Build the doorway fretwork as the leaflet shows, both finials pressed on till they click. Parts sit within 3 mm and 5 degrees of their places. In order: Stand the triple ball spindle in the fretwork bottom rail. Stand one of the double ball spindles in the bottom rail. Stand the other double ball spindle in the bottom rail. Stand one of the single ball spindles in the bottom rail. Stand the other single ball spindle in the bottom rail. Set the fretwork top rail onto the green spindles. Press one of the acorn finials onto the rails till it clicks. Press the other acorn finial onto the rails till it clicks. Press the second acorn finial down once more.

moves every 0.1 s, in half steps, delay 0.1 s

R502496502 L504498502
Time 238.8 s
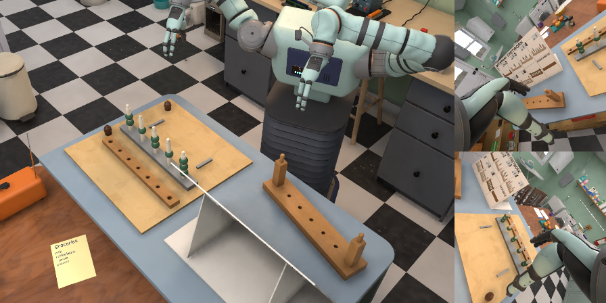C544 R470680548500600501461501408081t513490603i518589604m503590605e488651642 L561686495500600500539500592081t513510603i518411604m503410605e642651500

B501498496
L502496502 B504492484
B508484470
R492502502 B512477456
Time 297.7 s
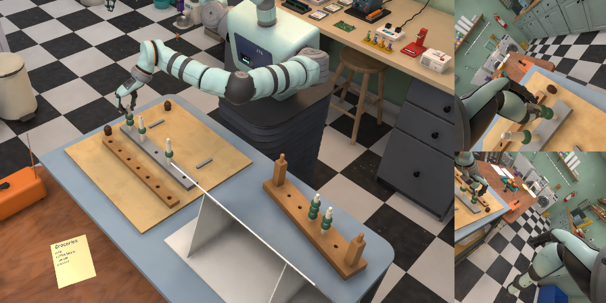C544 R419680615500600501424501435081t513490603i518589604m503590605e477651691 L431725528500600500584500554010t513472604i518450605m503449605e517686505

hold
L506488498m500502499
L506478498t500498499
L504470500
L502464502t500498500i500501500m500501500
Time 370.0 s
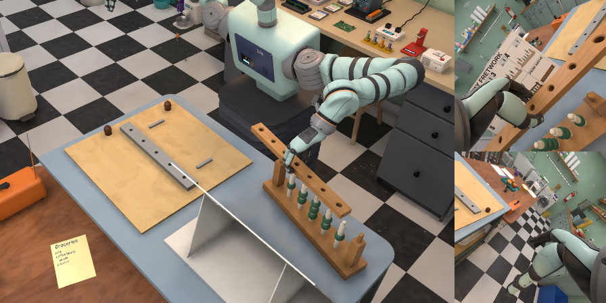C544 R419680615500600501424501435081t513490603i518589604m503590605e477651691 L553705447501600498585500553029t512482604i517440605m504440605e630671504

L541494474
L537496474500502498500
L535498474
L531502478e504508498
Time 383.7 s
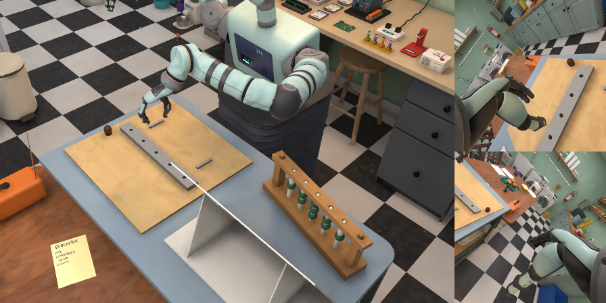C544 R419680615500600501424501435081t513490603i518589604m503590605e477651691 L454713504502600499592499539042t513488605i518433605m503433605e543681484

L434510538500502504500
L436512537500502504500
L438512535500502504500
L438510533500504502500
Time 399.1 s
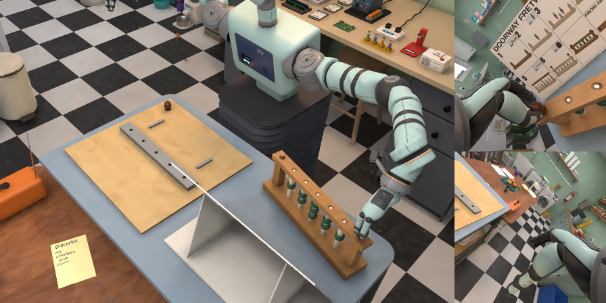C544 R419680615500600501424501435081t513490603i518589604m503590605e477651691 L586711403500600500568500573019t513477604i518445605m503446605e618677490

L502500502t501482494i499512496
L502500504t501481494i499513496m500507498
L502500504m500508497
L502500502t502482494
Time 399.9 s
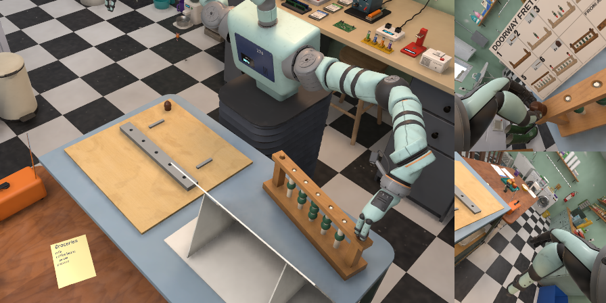C544 R419680615500600501424501435081t513490603i518589604m503590605e477651691 L587713403499600500568500573017t513476604i518446605m503447605e618677490

hold
L500502504
hold
L502504502
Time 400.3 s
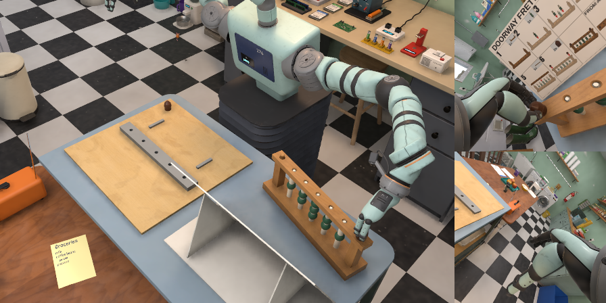C544 R419680615500600501424501435081t513490603i518589604m503590605e477651691 L586713403499600500568500574017t513476604i518446605m503447605e618677490

hold
hold
hold
hold
L502502502
L502500502
hold
L502498502
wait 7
L500498502
L500496502
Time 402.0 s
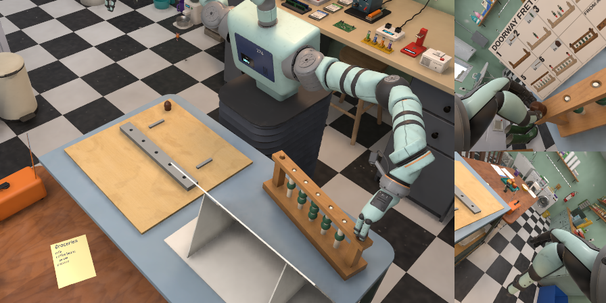C544 R419680615500600501424501435081t513490603i518589604m503590605e477651691 L586713404499600500568500573017t513476604i518446605m503447605e618677490

hold
L500496502
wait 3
Lt500481494
hold
hold
L500494504
hold
hold
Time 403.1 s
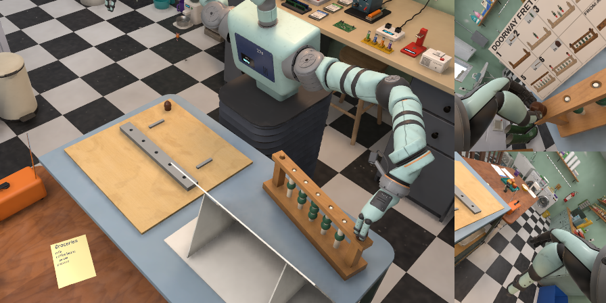C544 R419680615500600501424501435081t513490603i518589604m503590605e477651691 L586713404500600500568500573017t513476604i518446605m503448605e618677490

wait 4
Lt500490497i500506498m500503498
Lt500501500i500501500m500501500
Li500499500m500499500
Lt500501500i500498500m500498500
Lt500502500i500498500m500497500
Lt500503500i500497500m500497500
Lt500507500i500493500m500491500
Lt500509500i500490500m500489500
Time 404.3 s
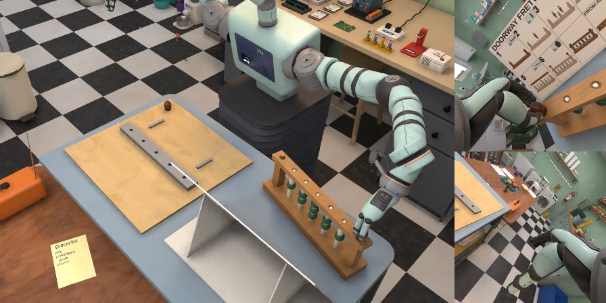C544 R419680615500600501424501435081t513490603i518589604m503590605e477651691 L586713404500600500568500573025t513480605i518442606m503444605e618677490

hold
hold
Lm501498500
hold
hold
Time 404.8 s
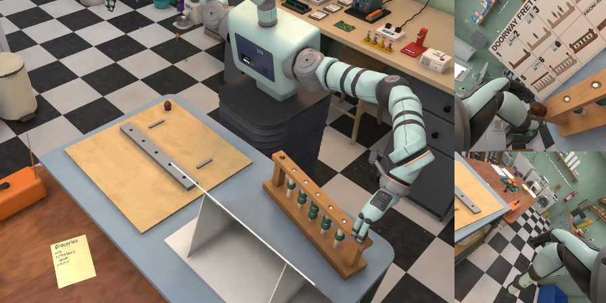C544 R419680615500600501424501435081t513490603i518589604m503590605e477651691 L586713404500600500568500573042t513488605i518433606m503433605e618677490

hold
L502486502500502500500
L502474502
L502464502500502500500
L500460504
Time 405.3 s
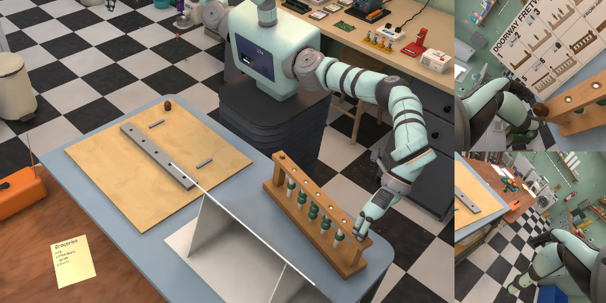C544 R419680615500600501424501435081t513490603i518589604m503590605e477651691 L586710403500600501569500573043t513488605i518433606m504433605e617677490

L496456506500504500500
L495452510
L485456523500504498500
L476464533
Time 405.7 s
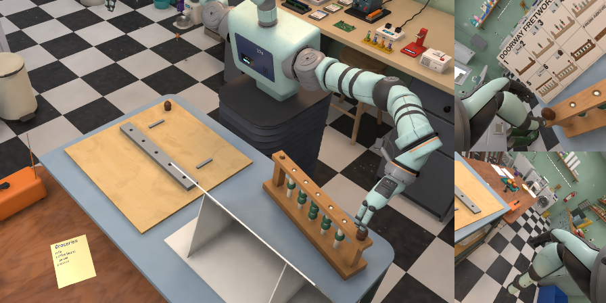C544 R419680615500600501424501435081t513490603i518589604m503590605e477651691 L586701404500600501570500571043t513488605i518433606m504433605e615677489

L468478544500504500500
L461490552500506502500
L459496556
L457496556500504502500
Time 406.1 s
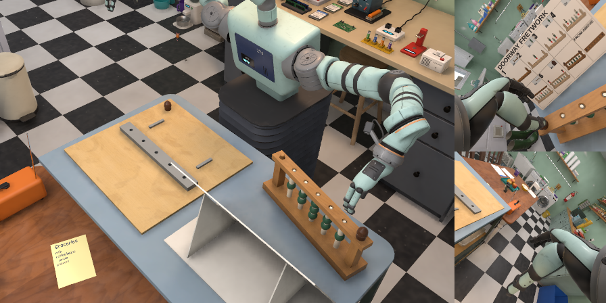C544 R419680615500600501424501435081t513490603i518589604m503590605e477651691 L579697413500600500572500569043t513488605i518433606m504433605e620674493

L457496558500506500500
L457496562502506500500
L455498566502506502500
L454498571502506502500
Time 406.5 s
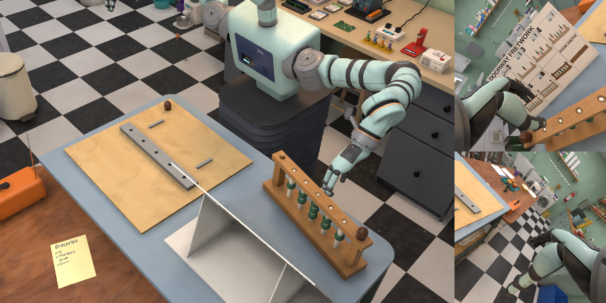C544 R419680615500600501424501435081t513490603i518589604m503590605e477651691 L569696426501600500575499567043t513488605i518433606m504433605e626670500

L454496571502508502500e513498515
L452494571502508502500e509500510
L450498571500506502500e506498508
L448502575500506500500
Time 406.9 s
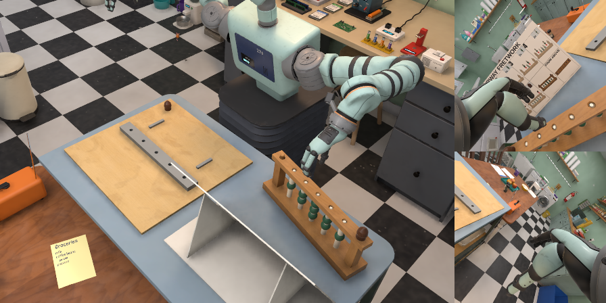C544 R419680615500600501424501435081t513490603i518589604m503590605e477651691 L559696441500600500578500563043t513488605i518433606m504433605e629669504

L450500579502508500500
L448498579502508502500
L444500577502508502500
L438502575502508500500
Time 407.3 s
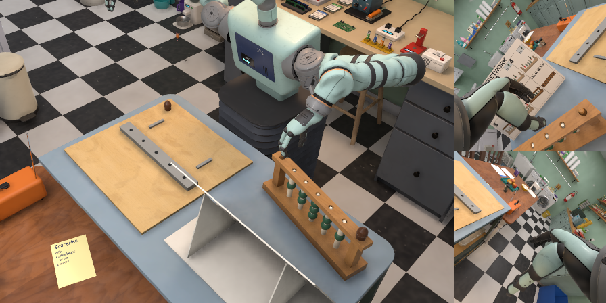C544 R419680615500600501424501435081t513490603i518589604m503590605e477651691 L547697457500600500581500559043t513488605i518433606m504433605e630668505

L434504574502506500500
L434506574502506502500
L436512575502508502500
L438516577502508502500
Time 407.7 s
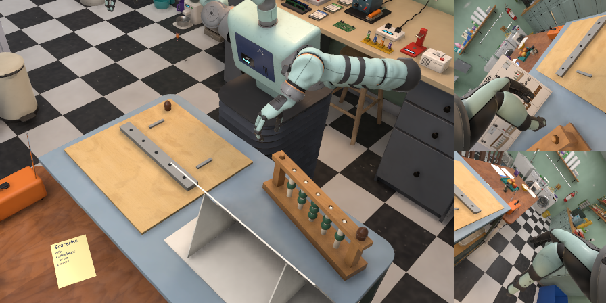C544 R419680615500600501424501435081t513490603i518589604m503590605e477651691 L533698474501600500583499555043t513488605i518433606m504433605e624669498

L438516575500508502500
L438516573500508500500
L438516569502508500500e409532443
L435512565502508502500e402522455
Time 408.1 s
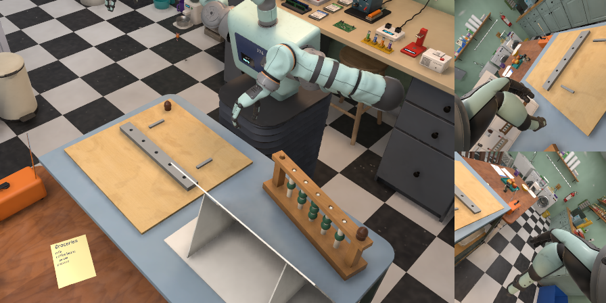C544 R419680615500600501424501435081t513490603i518589604m503590605e477651691 L519702490501600500587499550043t513488605i518433606m504433605e609677485

L435508567500506502500e394516463
L438506571500506500500e392506474
L438506573500508500500
L438510573500508502500
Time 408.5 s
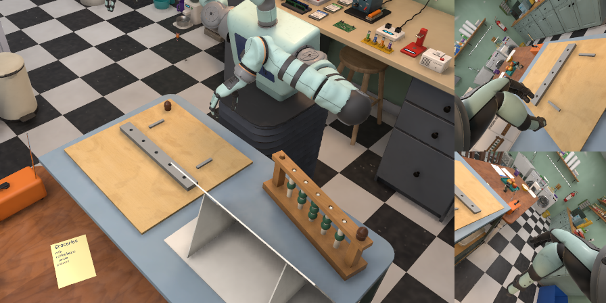C544 R419680615500600501424501435081t513490603i518589604m503590605e477651691 L504705505501600500589499546043t513488605i518433606m504433605e586680477

L442516571500506502500
L446518571502506502500
L447522567502506502500
L449526561500506500500
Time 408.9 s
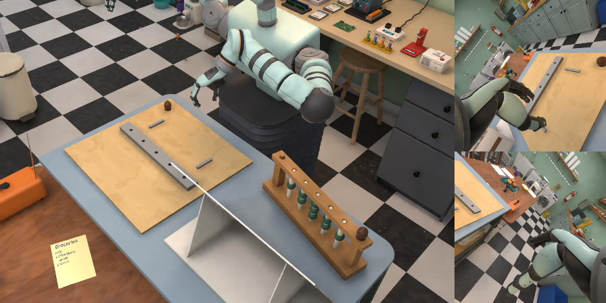C544 R419680615500600501424501435081t513490603i518589604m503590605e477651691 L491709521501600500591499541043t513488605i518433606m504433605e563679478

L455528558500506500500e419518522
L457526558502506502500e425524524
L459524556502506502500
L459524554500506502500
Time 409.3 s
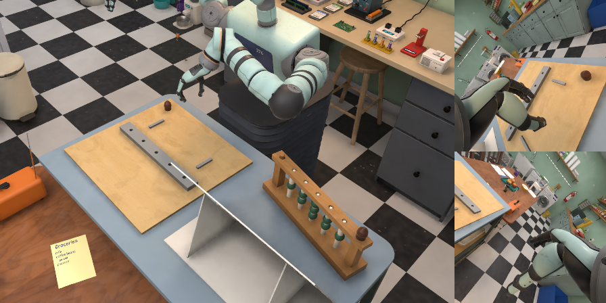C544 R419681615500600501424501435081t513490603i518589604m503590605e477651691 L480715535501600500593499537043t513488605i518433606m504433605e545681483

L461522554500506502500
L463518552500506502500
L462520548502506502500
L464522546502504502500e454530532
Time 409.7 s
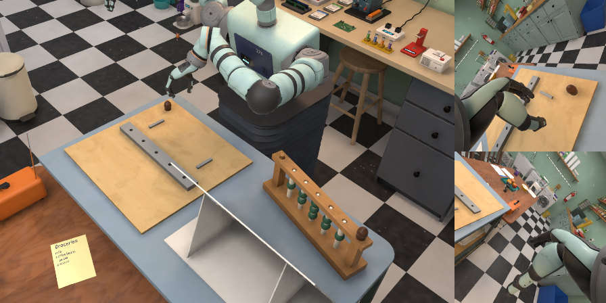C544 R419680615500600501424501435081t513490603i518589604m503590605e477651691 L470721547501600499594499533043t513488605i518433606m504433605e531683491

L468520540502504502500
L472516536
L474516533500504502500
L475520529500504502500
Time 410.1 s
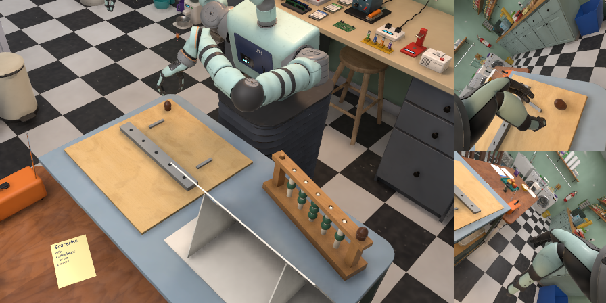C544 R419681615500600501424501435081t513490603i518589604m503590605e477651691 L462726557501600500595499530043t513488605i518433606m504433605e522687499

L483524521
L493526512500504500500
L500526506
L504524502
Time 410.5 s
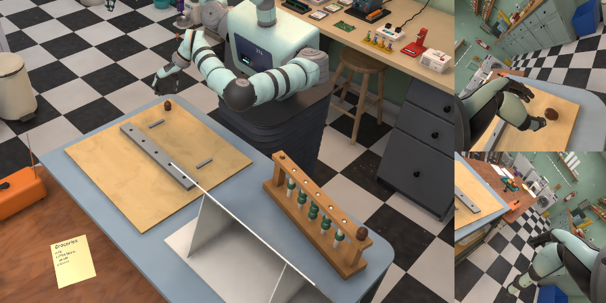C544 R419680616500600501424501435081t513490603i518589604m503590605e477651691 L458731562501600500596499528043t513488605i518433606m504433605e517692503

L504512500
hold
L502498500
hold
hold
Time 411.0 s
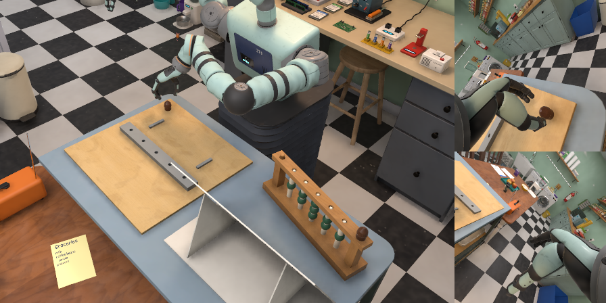C544 R419680615500600501424501435081t513490603i518589604m503590605e477651691 L458735562501600500596499527043t513488605i518433606m504433605e517694503

hold
L504498498
L506498498
hold
hold
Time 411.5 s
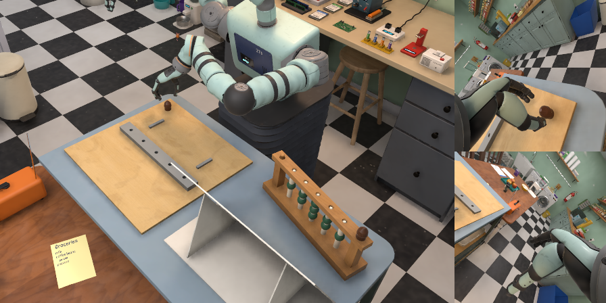C544 R419680615500600501424501435081t513490603i518589604m503590605e477651691 L458735562501600500596499527043t513488605i518433606m504433605e517694503

hold
L502510500t500495500i500505500m500505500
L500524498t500494499i500504499m500502499
L502528498t500498500i500502500m500502500
L504524500t500497500i500503500m500501500e502532498
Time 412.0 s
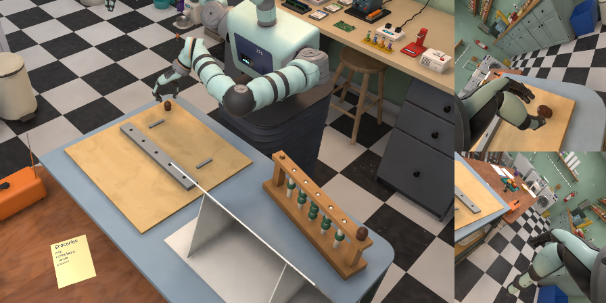C544 R419680615500600501424501435081t513490603i518589604m503590605e477651691 L458738561501600500596499527036t513485604i518437605m504436605e517696503

L504518500t500492499i499507499m500504500e502528500
L502514502t500499500i500502500m500501500e502518500
L502506502t500502500i500498500m500501500e500510500
Le500506498
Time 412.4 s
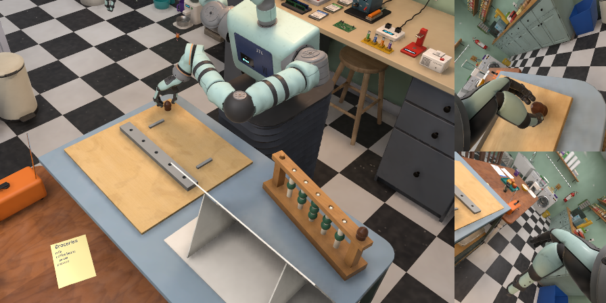C544 R419680615500600501424501435081t513490603i518589604m503590605e477651691 L458743561501600500596499527027t513480604i518441605m504438605e517701503

hold
hold
Lt500498500i500503500m500502500
Lt500495500i500505500m500505500
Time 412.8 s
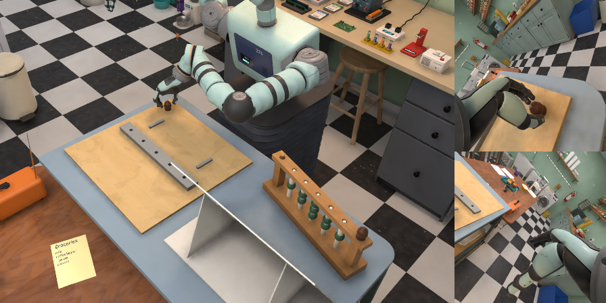C544 R419680615500600501424501435081t513490603i518589604m503590605e477651691 L458744561501600500596499527033t513483604i518438605m504438605e517702503

hold
Lt500496500i500505500m500505500
L502498500t500496500i500505500m500505500
hold
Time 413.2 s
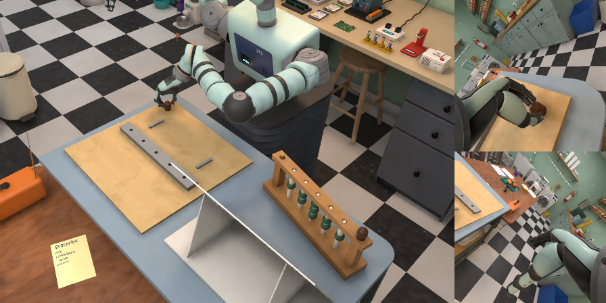C544 R419680615500600501424501435081t513490603i518589604m503590605e477651691 L458744561501600500596499527023t513479604i518443605m504443605e517702503

Lt500501500i500501500m499500500
Lt500496499i500503499m500500499
Lt500495499
Lt500494499i500503499m500502500
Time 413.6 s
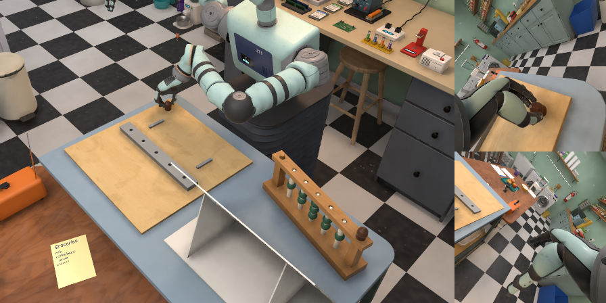C544 R419680615500600501424501435081t513490603i518589604m503590605e477651691 L458744561501600500596499527020t513478604i518446605m503445605e517702503

Lm500502500
hold
Li499504499
L502496500
L502484500
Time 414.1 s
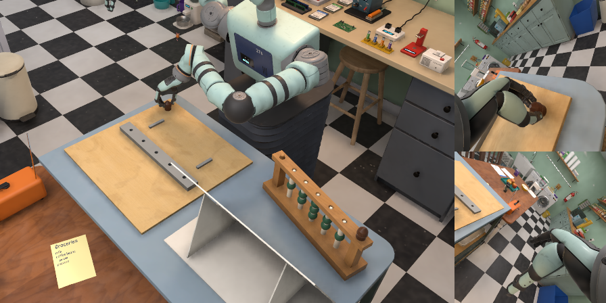C544 R419680615500600501424501435081t513490603i518589604m503590605e477651691 L458744561501600500596499527019t513477604i518446605m503446605e517702503

L502472502
L502462502
L504456500500498502500
L506452494
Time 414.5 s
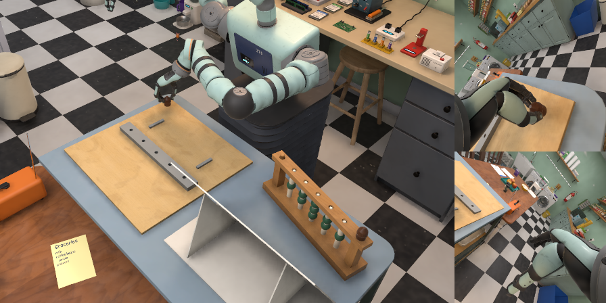C544 R419680615500600501424501435081t513490603i518589604m503590605e477651691 L458738562501600500596499527019t513477604i517446605m503446605e517698503

L509448487500498500500
L519450477
L528456466500498500500
L538464458500498500500
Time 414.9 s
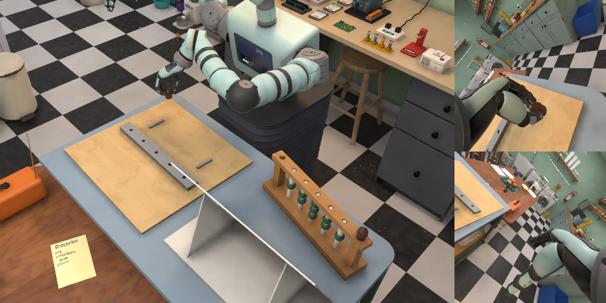C544 R419681615500600500424501435081t513490603i518589604m503590605e477651691 L460727558500600500596500529019t513477604i517446605m503446605e519690501

L546468452500496500500
L549468447
L551468445500498498500
L553468441500496498500e562492459
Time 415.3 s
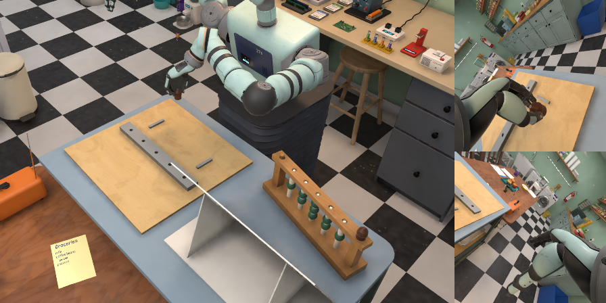C544 R419680615500600500424501435081t513490603i518589604m503590605e477651691 L470721547500600501595500531019t513477604i517446605m503446605e530685492

L553466437
L553464437500496498500
L553462441
L553464441500496500500
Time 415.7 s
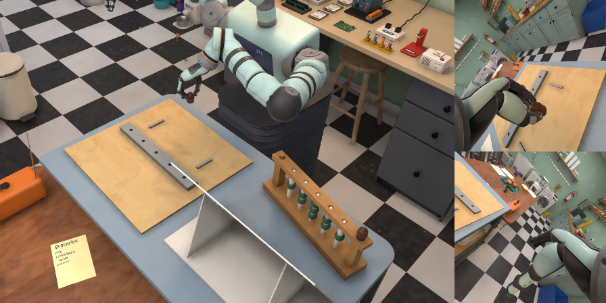C544 R419680615500600500424501435081t513490603i518589604m503590605e477651691 L481714533500600501594500533019t513477604i517446605m503446605e545682483

L553468439
L559472437498496498500
L567476436498496498500e593506485
L569482438500496498500e602510489
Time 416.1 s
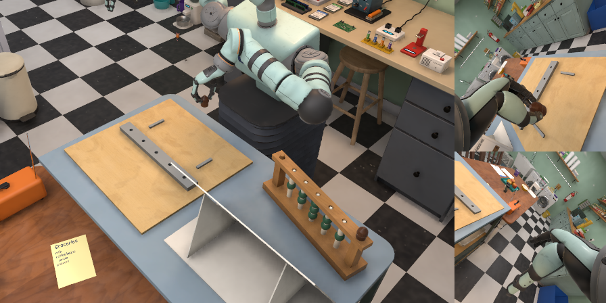C544 R419680615500600500424501435081t513490603i518589604m503590605e477651691 L493707520499600500593500536019t513477604i517446605m503446605e564680477

L569486438500496498500
L573488440500496498500
L573488442500496500500
L571488442500496500500
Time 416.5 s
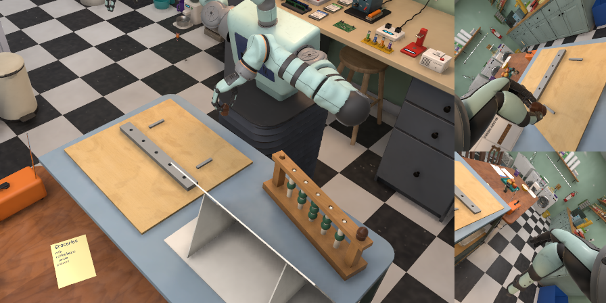C544 R419680615500600500424501435081t513490603i518589604m503590605e477651691 L508704506499600501592500538019t513477604i517446605m503446605e589680477

L569488440500496498500
L563488441
L559488445500496500500t501495499i500503500m500502499
L559486447
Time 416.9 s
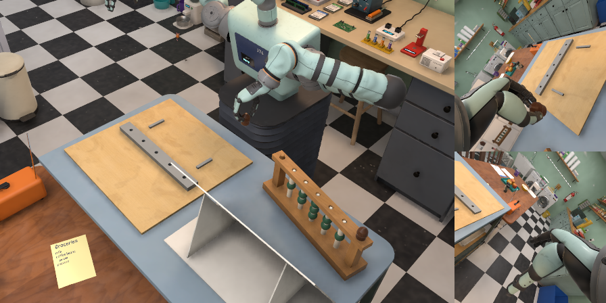C544 R419680615500600501424501435081t513490603i518589604m503590605e477651691 L523702493500600501592500540019t513477604i517446605m503446605e614675488

L559482447498496498500
L557482447
L556486451500498500500
L552490455500496500500
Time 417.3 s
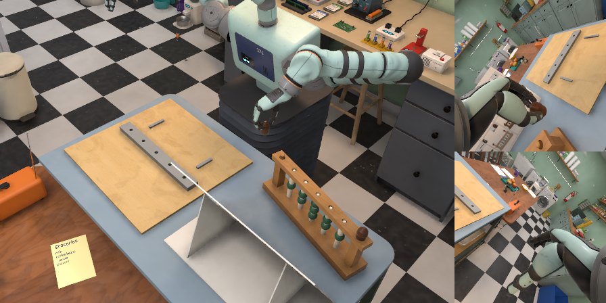C544 R419680615500600501424501435081t513490603i518589604m503590605e477651691 L535699481500600501591500542018t513477604i517446606m503446605e627666504

L546494458e517502523
L540504462e513506513
L532514468498498498500
L521524481
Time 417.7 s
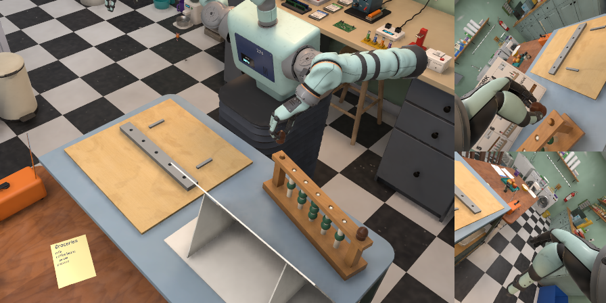C544 R419680615500600501424501435081t513490603i518589604m503590605e477651691 L544700472499600501590500544018t513477604i517446606m503446605e632665511

L510532493500498500500
L504530500
L502524502
L500514502
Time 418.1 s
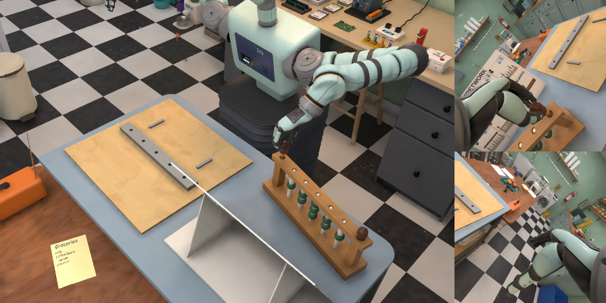C544 R419680615500600501424501435081t513490603i518589604m503590605e477651691 L546707470499600501589500545018t513477604i517446606m503446605e633665512

hold
hold
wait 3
L500498504
hold
